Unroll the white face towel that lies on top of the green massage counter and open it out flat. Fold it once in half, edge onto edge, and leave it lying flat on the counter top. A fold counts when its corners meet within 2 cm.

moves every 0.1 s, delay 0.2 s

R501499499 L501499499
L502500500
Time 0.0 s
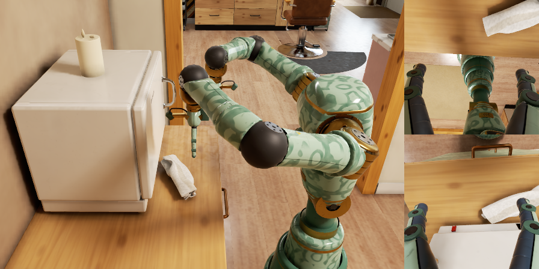C532 R508634508500600501501501400083t500451596i500549597e543600559 L493624444500600500500500600083t500550596i500451597e527591392

L503501504503499499500
L505502509507497497500
L508503515511495495500e499504499
L512503522516493493500e499504499
L515501528520490490500e498506499
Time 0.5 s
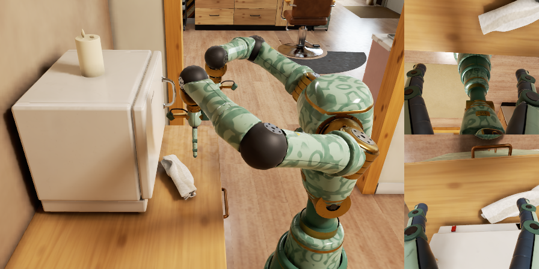C532 R508634508500600500501500400083t500451596i500549597e543600559 L494625446502600505497495600083t500550596i500451597e527592391

L517499533523486486500e497508499
L519495537525483482500e497509499
L520488539528480476500e497511498
L519481540529476470500e497514497
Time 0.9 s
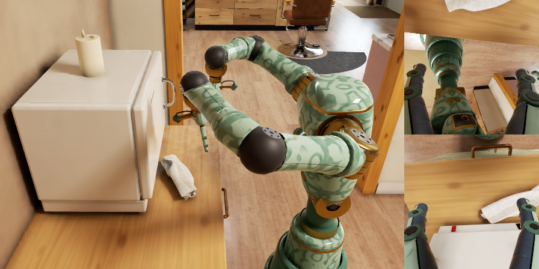C532 R508633508500600500501500400083t500450596i500549597e543600559 L499625459514593534480469593083t500550596i500451597e527594391

L515474538529473464500e497515497
L508468533528471458500e498515496
L500464528527469451500e498514497
L490465521525468445500e499516495
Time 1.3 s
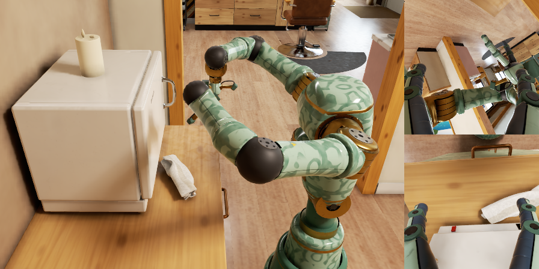C532 R508634508500600500501500400083t500451596i500549597e543600559 L507617477528559576434455560083t500550596i500451597e526599389

L478470512523468440500e499516496
L469477503522468436500
L464486495520468435500
L463495486518469437500
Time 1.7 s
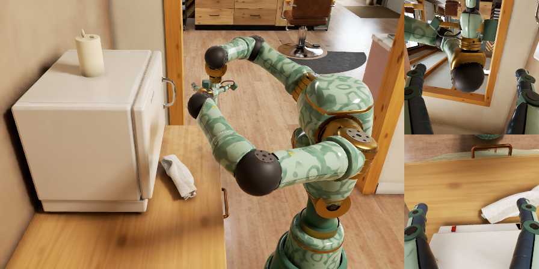C532 R508634508500600500501500400083t500450596i500549597e543600559 L502602487510507599401514509083t500550596i500451597e525605387

L465502479516470441500
L471511474514470444500e504506493
L480520471511470446500e504506493
L489529469508471447500e504504494
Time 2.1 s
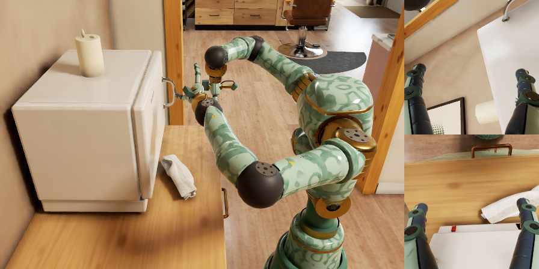C532 R508634508500600500501500400083t500451596i500549597e543600559 L485599482460493591457589488083t500550596i500451597e527609384

L499535468506472450500e505502493
L509537468502473454500e505503492
L518536468499475458500e505502493
L524534469497477461500e505502493
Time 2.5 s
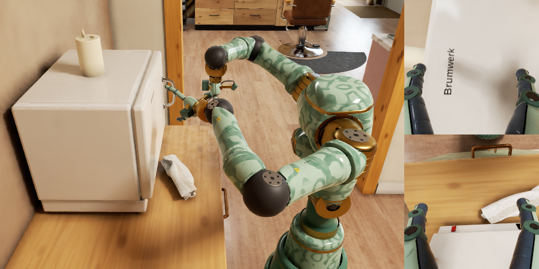C532 R507633508500600500501500400083t500450596i500549597e543600559 L479612468431528567537593501083t500550596i500451597e529611381

L528530470494478465500e503502496
L531526471492481470500e503502497
L531520473491483475500e503501497
L529515475491486479500e503501497
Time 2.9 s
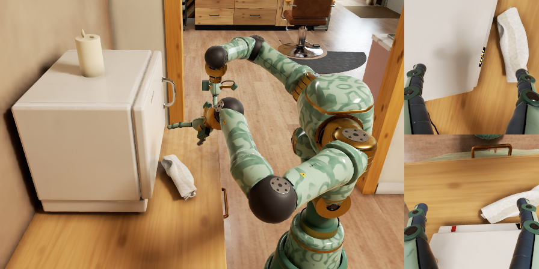C532 R508634508500600500501500400083t500451596i500549597e543600559 L488627454440569540580557520083t500550596i500451597e531612378

L525511479491489483500e502502497
L521507482492491487500
L516504487494493490500
L511503491496496493500
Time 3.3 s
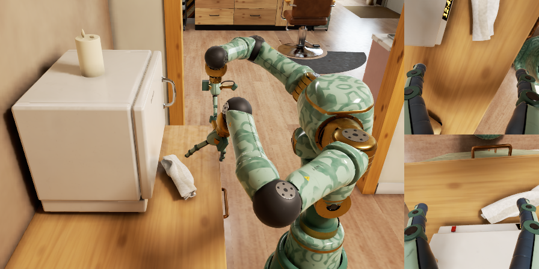C532 R508634508500600500501500400083t500450596i500549597e543600559 L501635443460590519589532533083t500550596i500451597e533612376

L506501495498498497500
hold
hold
hold
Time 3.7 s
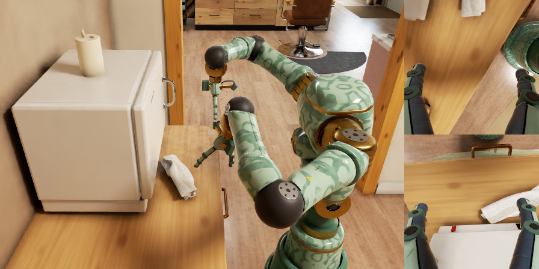C532 R508634508500600500501500400083t500451596i500549597e543600559 L506637439469595510589525538083t500550596i500451597e534612375

hold
L502499500
hold
L502499500
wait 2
R494507495499482503500t500502500i500497500 L497505507t500498500i500504500
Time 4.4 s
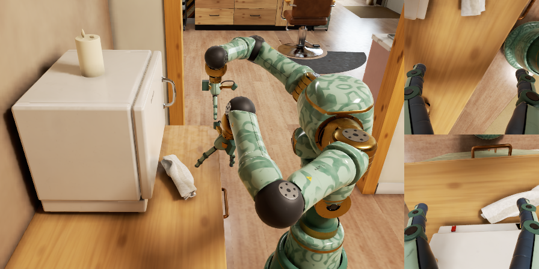C532 R508634508500600500501500400083t500450596i500549597e543600559 L506637439469595510589525538083t500550596i500451597e534612375

R486514490499464507500t500512500i500488500 L494511514t500488500i500512500
R482517488500458508500 L492514517i500512500
R482516487501457508500t500511500i500489500 L492515517t500489500i500511500
R483516487502457509500t500507499i500490499e489507492 L493514517500500500500t500493500i500511500
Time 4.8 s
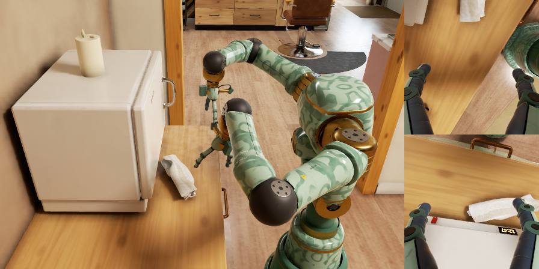C532 R503638505494600499534501406075t500457597i500542597e541602558 L504640443469595510589525538075t500543597i500458597e531613378

R484516487503457509500t500506500i500489500e490504492 L493514516t500494500i500511500
R483516488504457509500t500505500i500489500 L492514516t500495500i500511500
R483516488506457510500t500505500i500495500 L492514517t500495500i500506500
R483517487507457510500t500506500i500495500 L493514517t500494500i500505500
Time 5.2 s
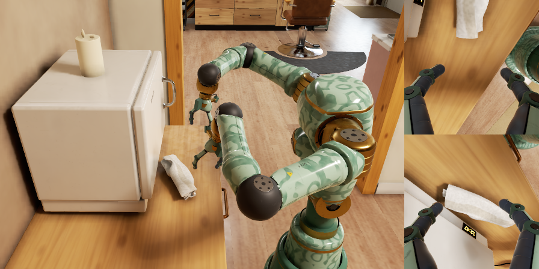C532 R495645499484599495584511446052t500467596i500530597e537605555 L500646450469595510589525538052t500533597i500471597e526616384

R483516487508458510500t500507500 L493514516t500493500i500504500
R483516488509458511500t500506499i500483496 L492514516t500500499i500506499
R484515489509461511500t500499500i500499500e491505491 L493513515t500485497i500526491
R491509493506476507500t500501500 L496508509t500495499i500507498
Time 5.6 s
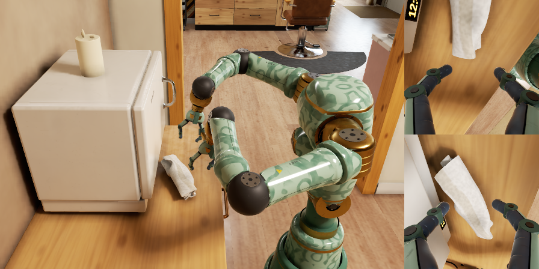C532 R487653494474596492596527509040t500474597i500524597e532609551 L496653457469595510589525538039t500526597i500477597e522620391

R498502497 L500502503t500481495i500520492
Lt500504501i500486503
hold
L501499499i500484505
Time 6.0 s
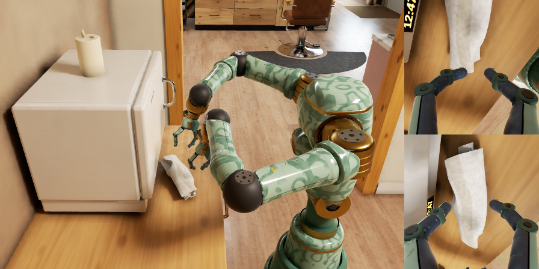C532 R483656492469594490587533538037t500475596i500523597e530610549 L494656461469595510589525538010t500514594i500493592e521622395

Li500492502
L501499499
R502498499 L501499499
L501499499
L501499499
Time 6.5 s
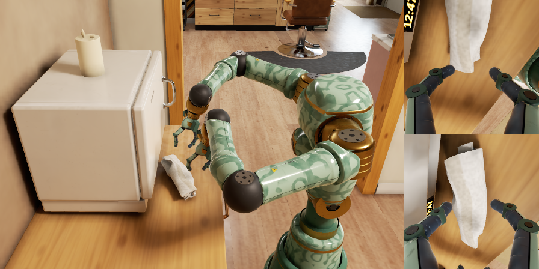C532 R483656491469595490587533537037t500476596i500523597e530610549 L494656461469595510589525538034t500523596i500478597e521622395

hold
hold
R498511500 L498511499
R495522499 L495522499
R494526499 L494526499
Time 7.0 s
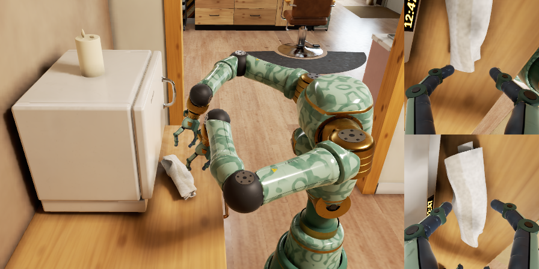C532 R483656491469595490587533537037t500476596i500524597e530610549 L494656461469595510589525538034t500523596i500478597e521622395

R494527499 L494526499
R494526500 L494526499
R495524500 L495525500
R498515499 L497515500
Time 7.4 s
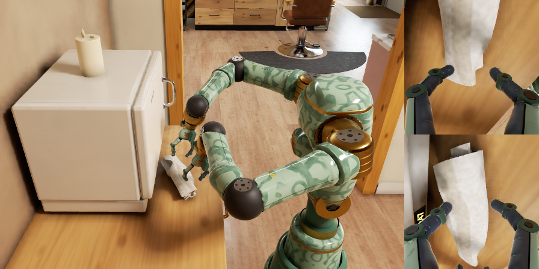C532 R480667491469595490587532537037t500476596i500524597e528615547 L491667460469595510589525538034t500523596i500478597e521628395

R500505499
L501500499
Li500499500
Rt500505500i500495500 Lt500495500i500505500
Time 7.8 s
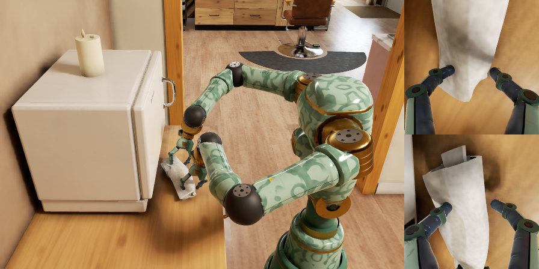C532 R479674491469594490587533537037t500476596i500524597e527619546 L490674460469595510589525538034t500523596i500479597e522631396

R501499500
Rt500505500i500495500 Lt500495500
Rt500505500i500495500 Lt500495500i500505500
Rt500505500i500494500 Lt500495500
Rt500505500 Lt500495500i500505500
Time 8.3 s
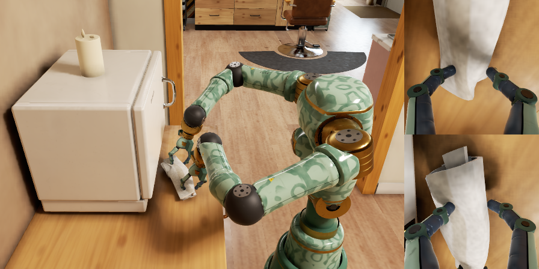C532 R478674491469594490587533537030t500479597i500520597e527619546 L489674460469595510589525538028t500519596i500480597e522631396

Rt500506500i500494500 Lt500494500
Rt500506500i500494500 Lt500494500i500506500
Rt500506500i500494500 Lt500493499
Rt500507499i500494499 Lt500492499i500501500
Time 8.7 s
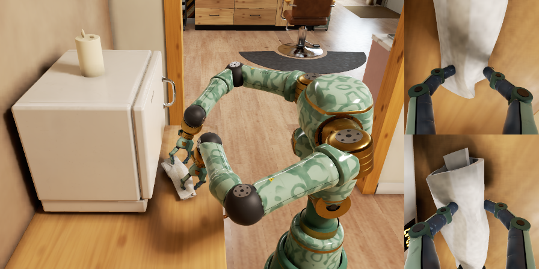C532 R478674491469594490587533537022t500482597i500515597e527619546 L490674460469595510589525538025t500516597i500480597e522631396

Rt500507499i500493499 Lt500492499
Rt500507499i500493499 Lt500492499i500502499
Rt500506500 Lt500492499i500502500
Rt500506500i500493500 Lt500492499i500501500
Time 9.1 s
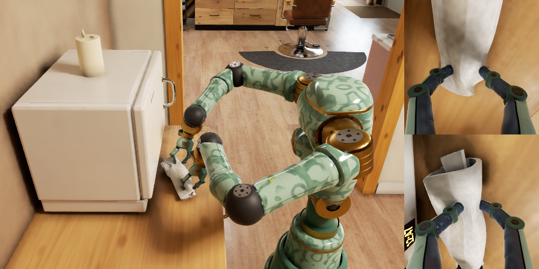C532 R479674491469594490587533537010t500489597i500510597e527619546 L490674460469595510589525538023t500512598i500478597e522631396

Rt500507499i500493499 Lt500492499i500501500
Rt500508499i500491499 Lt500491498
Rt500505498i500493497 Lt500491498i500501499
Rt500510496i500485494 Lt500493497i500508499
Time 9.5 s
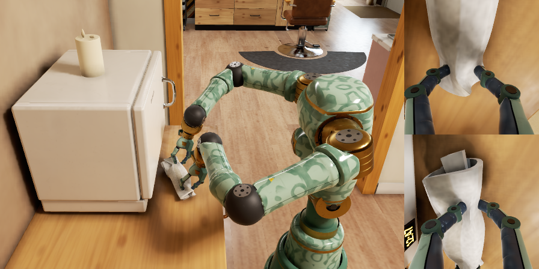C532 R479673491469594490587533537006t500492598i500509599e527619546 L490674460469595510589525538021t500507598i500475597e522631396

Rt500515493i500479489 Lt500490494i500515497
Rt500517491i500476487 Lt500488492i500521495
Ri500477487
Rt500516492 Lt500490494
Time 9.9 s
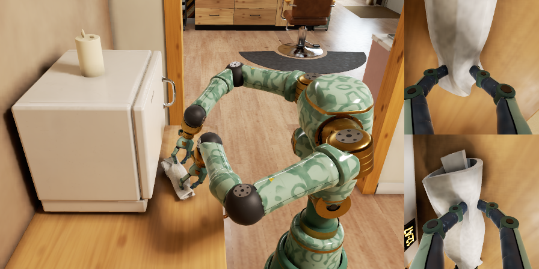C532 R479673491469594490587533537005t500493598i500508599e527619546 L490674460469595510589525538017t500502597i500475596e522631396

hold
Li500515497
hold
R501499500 L501499500
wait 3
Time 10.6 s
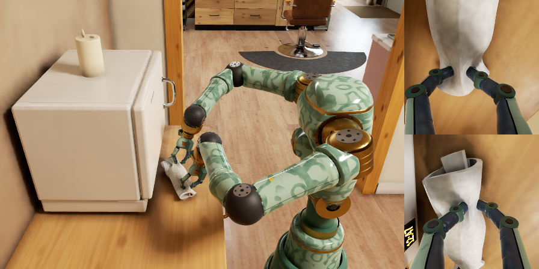C532 R479673491469595490587533537004t500493598i500508599e527619546 L489673460469595510589525538009t500500595i500480595e522631396

R501499499
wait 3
R501497500e500501499 L502497499e502503501
R501490500e502504500 L502490499e506510503
R501482500e504502500 L501482500e509512505
R502478500e504499499 L501478500t500490495i500514496e510509508
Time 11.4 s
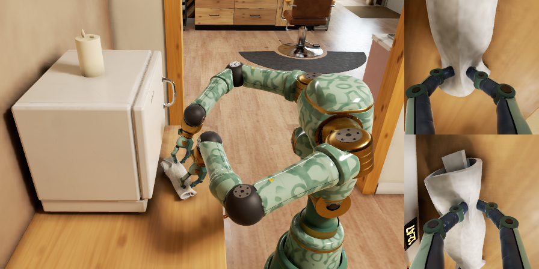C532 R478672491469594490587533537003t500493598i500508598e528619546 L490672460469595510589525538008t500499595i500481595e522631396

R501478500i500478488e504497498 L501478499i500514496e511507509
R501483499e503499497 L501483499e511508510
R501492499e502504497 Li500515496e510513511
Re501506498 Lt500490494
